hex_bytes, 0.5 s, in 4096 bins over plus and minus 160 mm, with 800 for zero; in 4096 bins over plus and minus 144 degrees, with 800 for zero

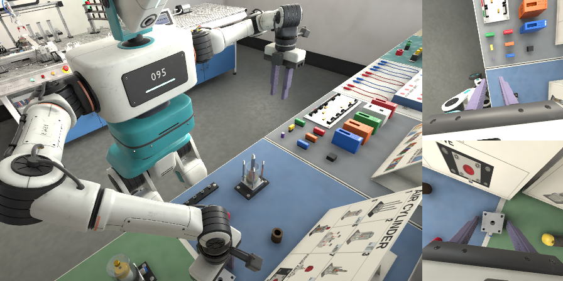R -24 665 233, 0 100 0, -60 0 -80, 82. L 219 450 778, 0 100 0, 65 0 -76, 37. Base. Camera 684, -4 65 76, 100 7 0

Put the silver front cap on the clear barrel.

8008007A9800800800A0C800800800800800800B6A800800800
